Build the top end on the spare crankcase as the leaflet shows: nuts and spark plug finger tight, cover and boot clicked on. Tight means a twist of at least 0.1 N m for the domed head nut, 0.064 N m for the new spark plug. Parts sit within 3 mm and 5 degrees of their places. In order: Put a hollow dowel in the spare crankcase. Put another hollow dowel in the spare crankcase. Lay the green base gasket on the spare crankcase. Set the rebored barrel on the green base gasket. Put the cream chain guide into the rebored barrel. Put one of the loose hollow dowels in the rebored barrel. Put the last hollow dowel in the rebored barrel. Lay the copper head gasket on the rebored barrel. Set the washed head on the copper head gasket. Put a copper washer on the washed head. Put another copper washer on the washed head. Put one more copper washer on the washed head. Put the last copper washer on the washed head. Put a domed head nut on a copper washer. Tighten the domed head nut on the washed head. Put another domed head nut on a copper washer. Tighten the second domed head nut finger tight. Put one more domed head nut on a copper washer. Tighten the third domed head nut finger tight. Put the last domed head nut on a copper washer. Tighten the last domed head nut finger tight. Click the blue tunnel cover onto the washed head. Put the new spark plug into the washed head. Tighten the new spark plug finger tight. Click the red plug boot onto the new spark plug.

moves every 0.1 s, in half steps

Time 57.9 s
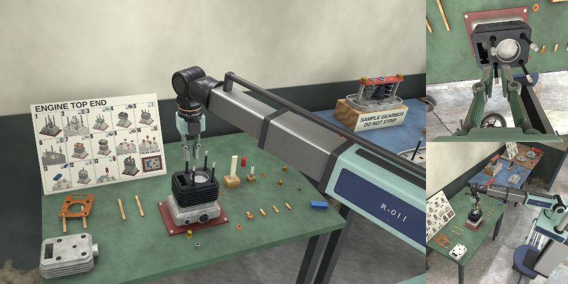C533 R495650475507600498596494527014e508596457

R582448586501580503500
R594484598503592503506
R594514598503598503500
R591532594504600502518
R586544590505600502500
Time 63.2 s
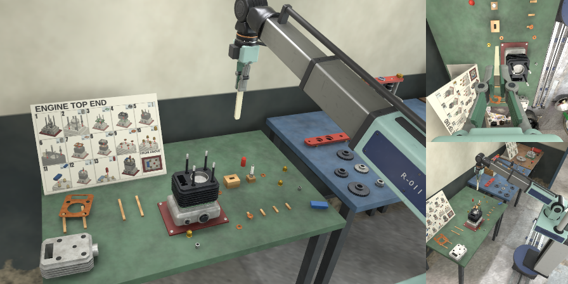C533 R528608510500600500536500407007e540557488

R432368423
R417390407
R401420389
R392450380
R390488375
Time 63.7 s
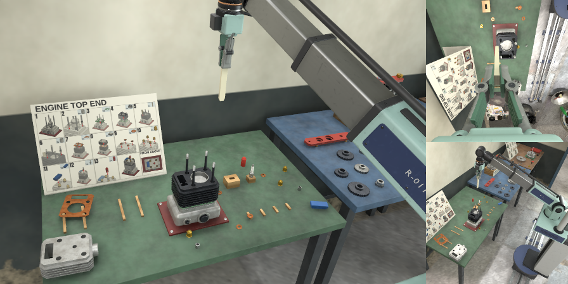C533 R511586490500600500536500407007e525538472

R393524378
R407570391
R422608411
R445640438
R464656459
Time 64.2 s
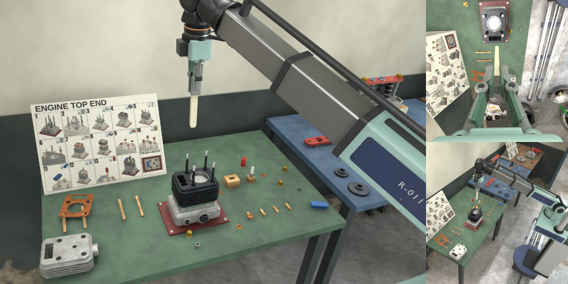C533 R493600469501600500536500407007e509551453

R480666476
R491668487
R496666494
R499652497
R498606499
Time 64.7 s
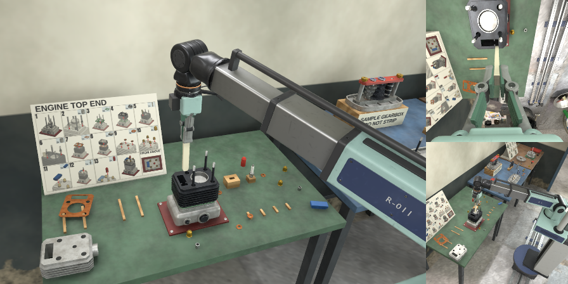C533 R490635466500600500536500407007e508581449

R500556500
hold
hold
hold
R500508500
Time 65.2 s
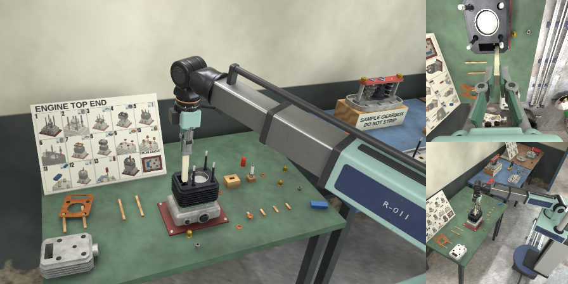C533 R490642466500600500536500407007e508588449

R500516500
R500522500
R500524500
hold
R500510500
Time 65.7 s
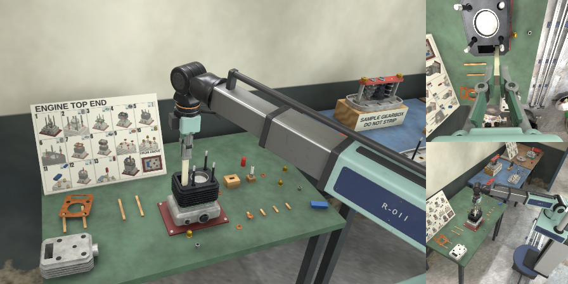C533 R490646466500600500536500407007e508591449

hold
hold
hold
R500524500
R500548500
R498572499
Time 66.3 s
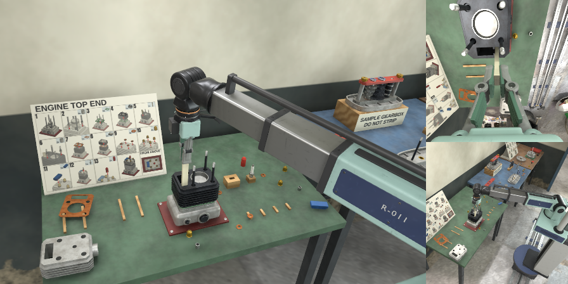C533 R490651466500600500536500407007e508594449

R497578501
R497570501
R499558502
R500544500
R500536500
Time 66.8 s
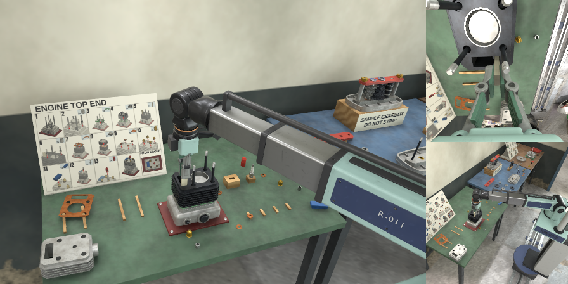C533 R490664466500600500536500407007e508606449

R500534500
R500530500
R500522500
hold
hold
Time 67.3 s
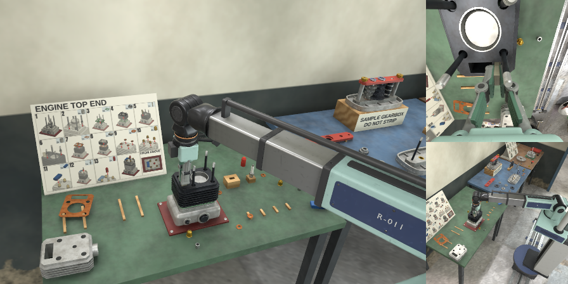C533 R490668466500600500536500407007e508610449

hold
hold
hold
R500500500500500500514
R500500500500500500513
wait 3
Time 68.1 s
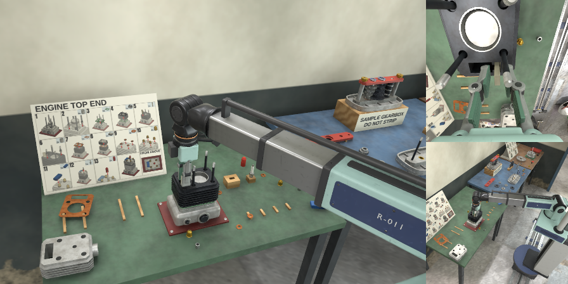C533 R490668466500600500536500407021e508610449

hold
hold
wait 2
R500466500
R500430500
R502390496
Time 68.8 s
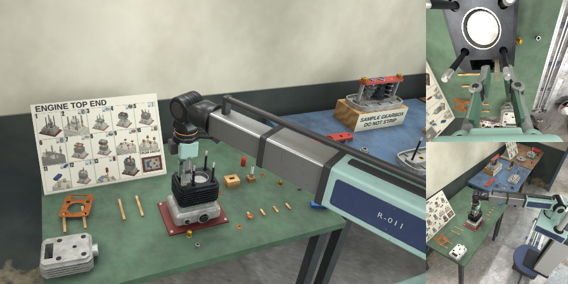C533 R490664466500600500536500407020e508607449

R506380487
R524416452
R541472415
R552542396
R550592400500502500508
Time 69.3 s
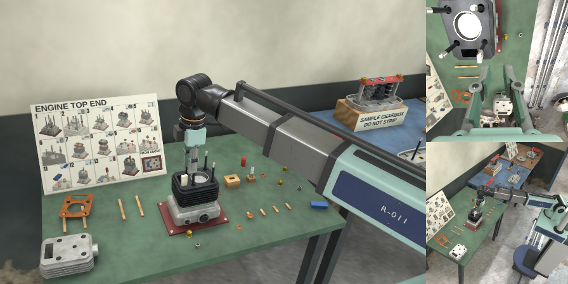C533 R495651455500600500536500407020e514596439

R542628418
R533644432
R524654447
R520656461
R512650475
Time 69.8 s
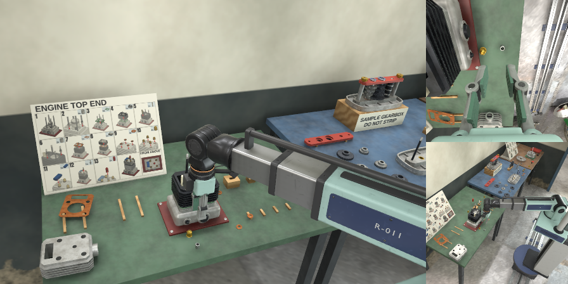C533 R502680441500600500535500406028e521620426

R507634485
R503592493
hold
hold
hold
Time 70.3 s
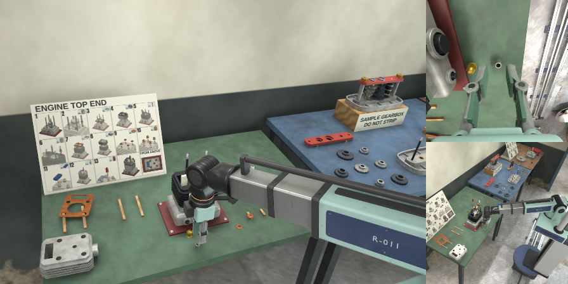C533 R503698439500600500535500406028e522635424

R500500500
hold
R499512497
R495532496
R494544493
R495542496
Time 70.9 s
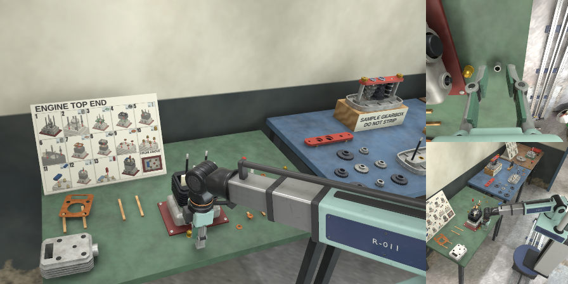C533 R502703439500600500535500406028e521639424

R499528497
hold
hold
hold
R500500500500500500472
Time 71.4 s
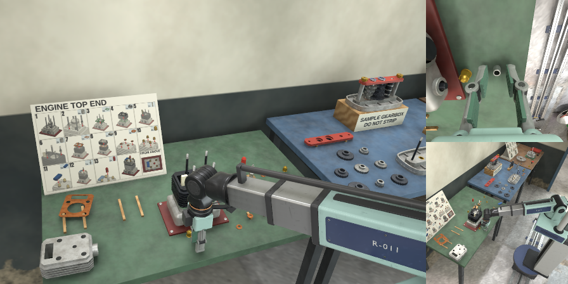C533 R502706438500600500535500406028e521642423

hold
hold
hold
hold
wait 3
R501454503
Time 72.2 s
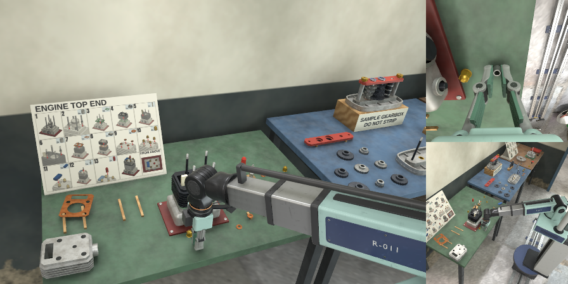C533 R502705438500600500535500406011e521642423

R501406507
R502360514
R503340523
R501334536
R504334550
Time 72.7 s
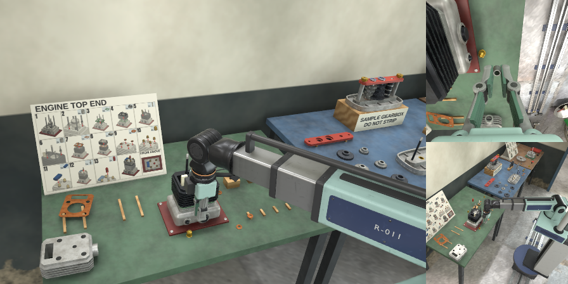C533 R503676443500600500535500406012e522620426

R504342568
R507350585
R507364604
R510382623
R511412644
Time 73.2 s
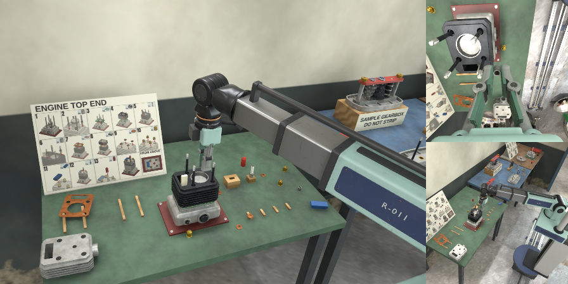C533 R504648462500600500535500406011e522594442

R511448654
R510500637
R507540604
R506546560
R503530528
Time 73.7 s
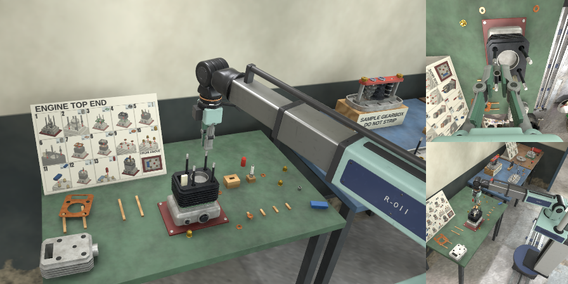C533 R506649485500600499535499406011e521593466

hold
hold
hold
hold
R500510500
R500520500
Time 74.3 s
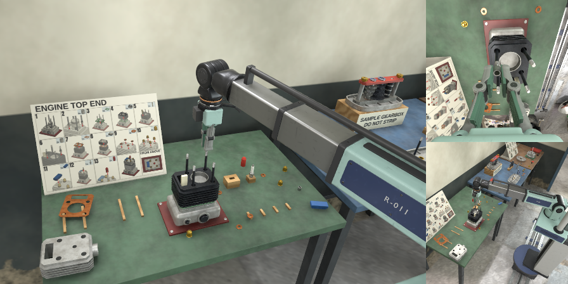C533 R506650486500600500535500406011e521595466

R500520500
hold
hold
hold
R500526500
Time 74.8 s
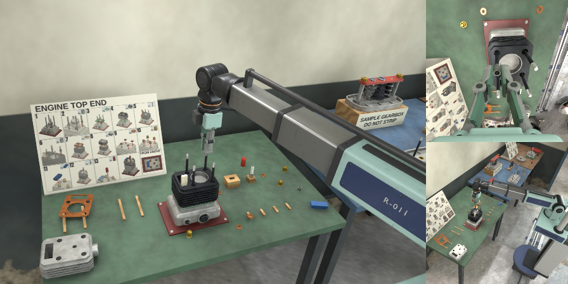C533 R506653486500600500535500406011e521597466

R500554500
R500576500
R500578500
R500562500502500495500
R500542500503500488500
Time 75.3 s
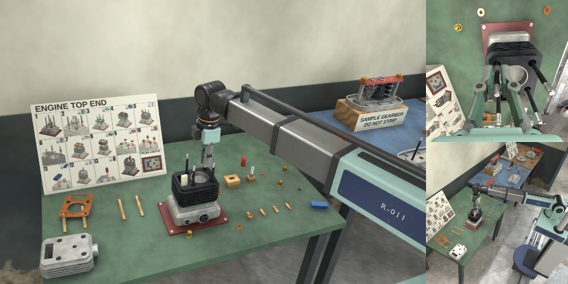C533 R506666486501600500535500406011e521608466

R498522499503500488500
R500512500
R500508500
R500508500
R500508500
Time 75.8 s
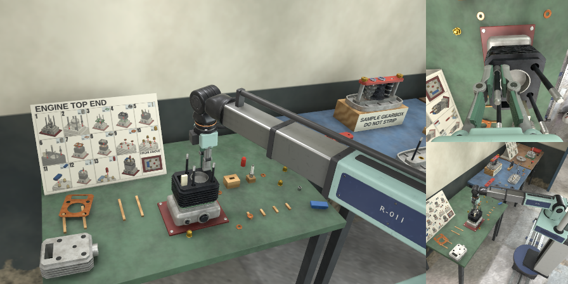C533 R506669486506600501535499406011e518611466

R500508500
R500506500499500506500
R500504500497500512500
R500502500497500512500
R500500500
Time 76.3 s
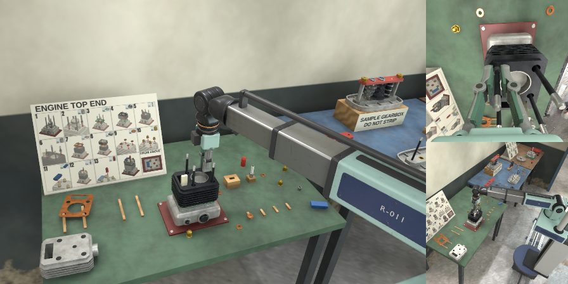C533 R506670486501600500535500406011e521612466

R500500500
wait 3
R500500500500500500514
R500500500500500500508
hold
hold
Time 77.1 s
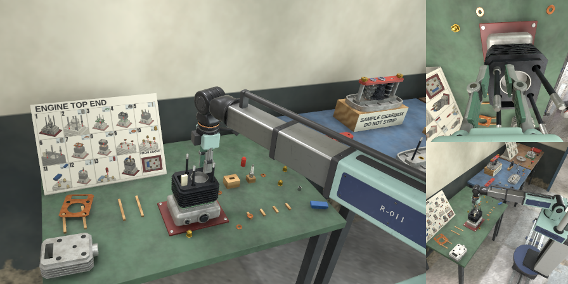C533 R506670486500600500535500406025e521612466

hold
hold
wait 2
R500464500
R500428500
R502390501
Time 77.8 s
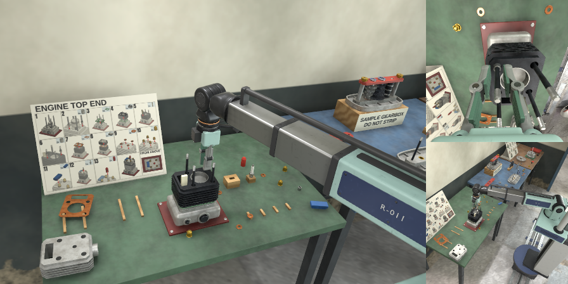C533 R506665486500600500535500406020e521608466

R514380504500496500500
R556408517500486500500
R605452530500474500500
R640500540500464500500
R654532544500458500504
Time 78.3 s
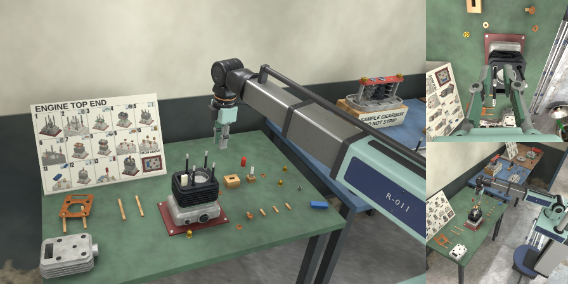C533 R519650490500600500546500411020e533594469

R654550544500454500500
R654562544500450500500
R649568544500448500500
R647574543501446498500
R646578542501446498500
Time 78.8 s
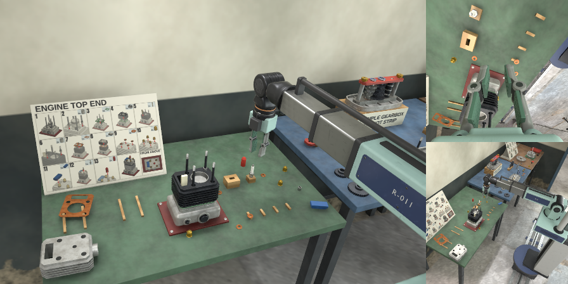C533 R551662499499600500574500432024e561605477

R644582541501446498505
R642586541501448498500
R638590539501448498500
R633598536501452498500
R625602535500456500500
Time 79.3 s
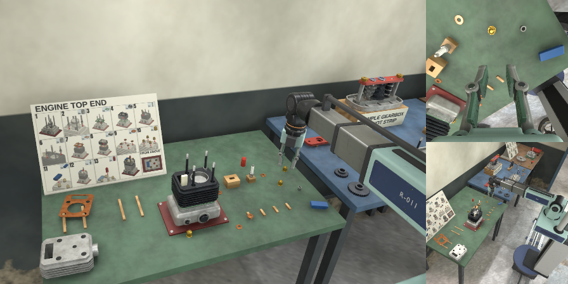C533 R580680508500600500593500464029e586621484

R603606529500464500500
R578600522500472500500
R545570512501482498500
R522536505
hold
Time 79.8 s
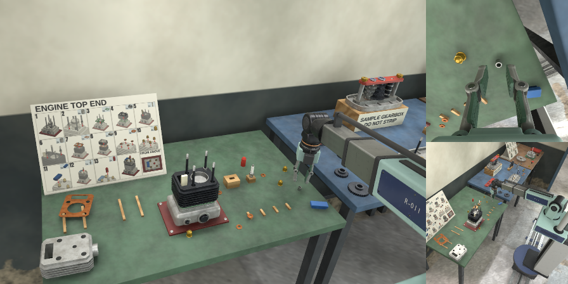C533 R595698512500600500598500483029e599636488

R502502501
hold
hold
R500522496
R500540491
R500546491
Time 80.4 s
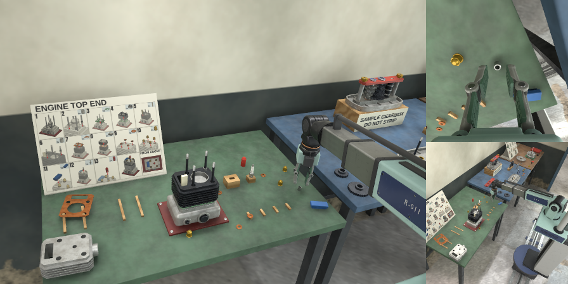C533 R595700512500600500599500483029e599638488

R501536494
R501520498
hold
hold
R500500500500500500472
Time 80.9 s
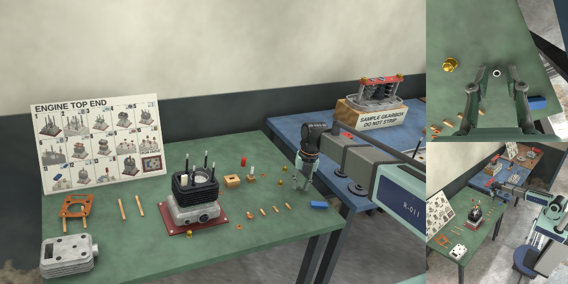C533 R595706511500600500599500483029e599642487

hold
hold
hold
hold
hold
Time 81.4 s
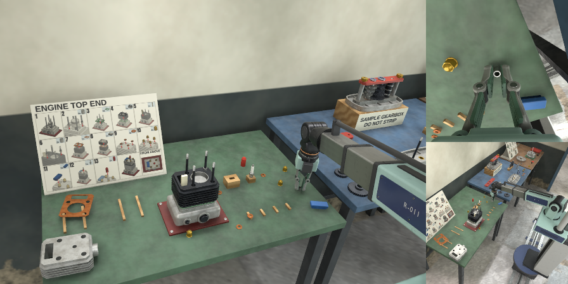C533 R595706511500600500599500483011e599642487

hold
hold
R484466493500492500500
R464432483500484500500
R433400469500474500500
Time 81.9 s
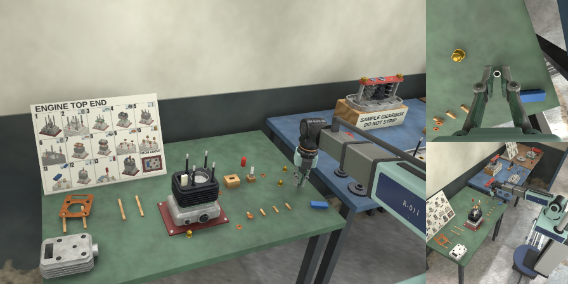C533 R593701510500600500599500486011e597639486

R409388458500468500500
R393388451500462500500
R384390447500458500500
R378396444499454502500
R374400443499450502500
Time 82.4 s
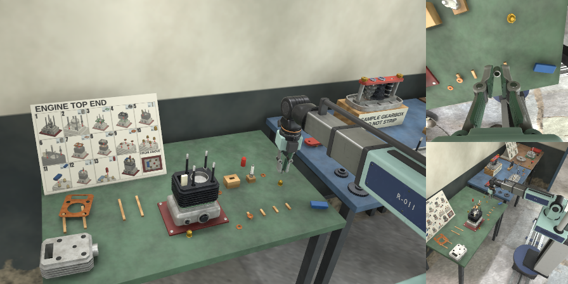C533 R569676499500600500599499517011e579619476

R371404441499448502500
R369406440499448502500
R367412439500446500500
R365414439500446500500
R362420437500448500500
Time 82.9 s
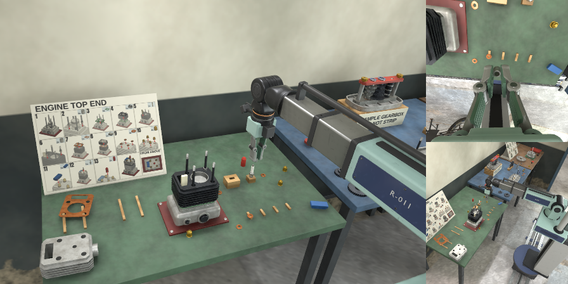C533 R542657486500600501585499552011e556602465

R360424436497450501500
R358430435497450501500
R355436436499452502500
R353452433499456502500
R354470434500460500500
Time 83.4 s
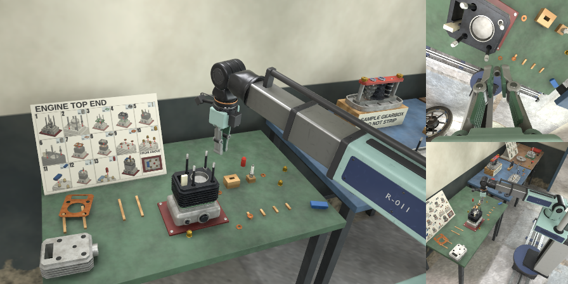C533 R515645474500600500565500576011e531590455

R376510444500466500500
R407542458499472502500
R445546475499482502500
R475530488
hold
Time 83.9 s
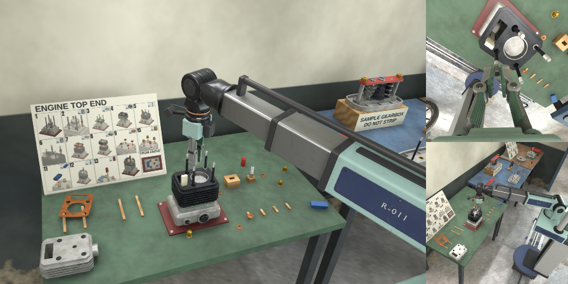C533 R497649466500600500550500587011e515594448

hold
hold
hold
R499500502
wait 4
R500512500
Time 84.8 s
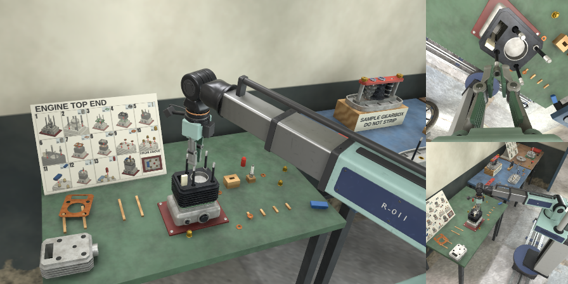C533 R497650466500600500550500587011e514594448

R500522500
R500522500
hold
hold
hold
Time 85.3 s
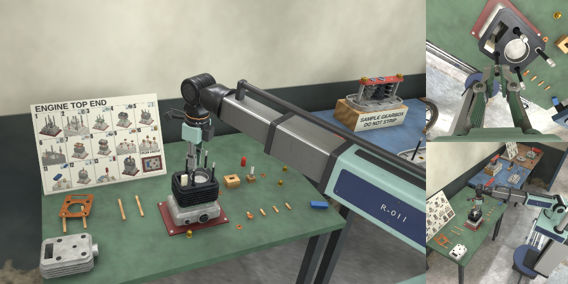C533 R497653466500600500550500587011e514597448

R500526500
R500552500
R500574500
R503578499
R500562500501500494500
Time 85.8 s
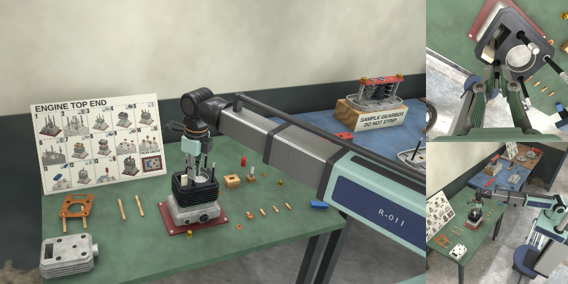C533 R497663466500600500550500587011e514605448

R500542500501500489500
R500522500501500487500
R502512501
R502508501
R502508501
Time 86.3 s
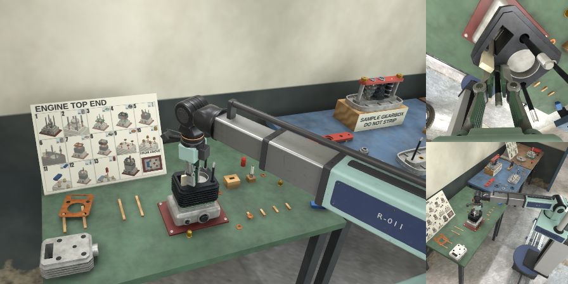C533 R496669466505600501550497587011e511611448

R502508501
R502508501500500500500
R502506501499500506500
R502504501499500511500
R502502501499500511500
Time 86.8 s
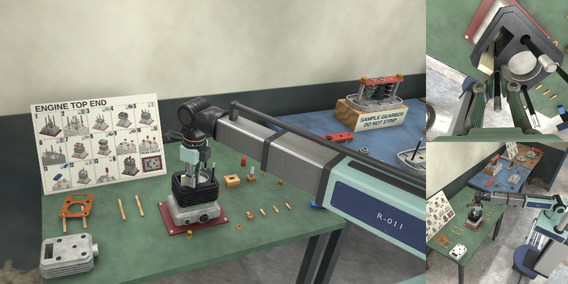C533 R497670466503600500550498587011e513612448

hold
hold
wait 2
R500500500500500500514
R500500500500500500508
hold
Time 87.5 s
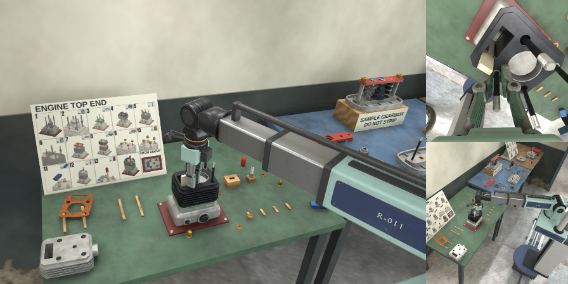C533 R497670466500600500550500587019e515612448

hold
hold
hold
R500464500
R500428500
R496390500500502500500
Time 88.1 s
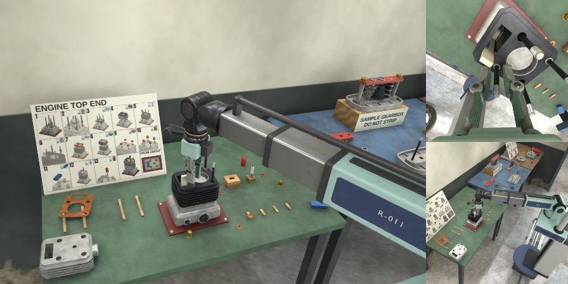C533 R497663466500600500550500587019e514608448

R485380500500504500509
R438412505501514503500
R389458511501522503517
R352508516502532505500
R338540518504538506518
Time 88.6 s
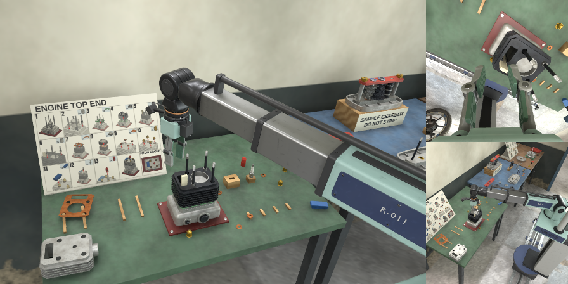C533 R482650467499600501559500581036e502595450

R340560517504542506500
R343568516506546507515
R345576517506548505500
R347580518508548506509
R351586518508548506500
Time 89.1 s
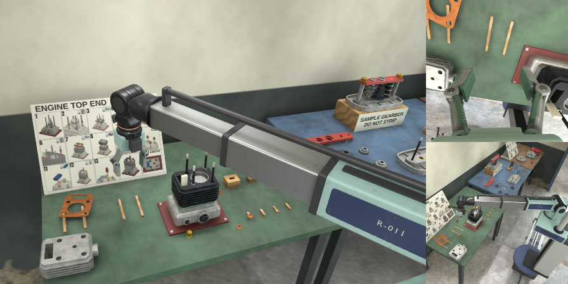C533 R446666471496600507584499555070e472607452

R353590519508548506510
R356594518506548505500
R359596519506546505509
R364604519507544503500
R374608521507540503510
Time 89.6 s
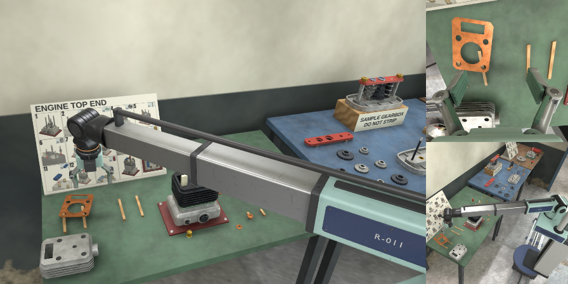C533 R420684475496599513596500527087e443625454

R394610520507534503500
R419602518505526502500
R455572512504516502500
R478536505
hold
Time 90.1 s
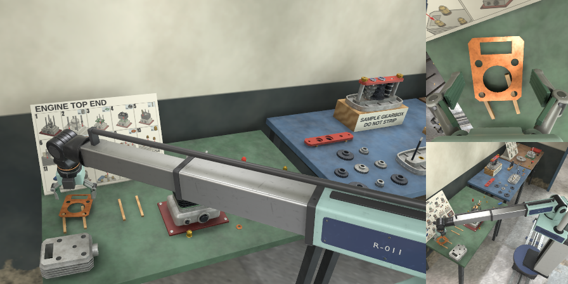C533 R404702478498599517600501509096e426642456

hold
hold
R498520504
R499538506
R498546508
R499536506
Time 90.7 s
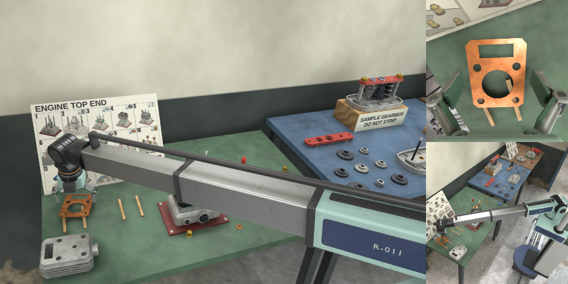C533 R404707479498599517600501510096e426646457

R501520503
R502510501
hold
R500502500500500500483
hold
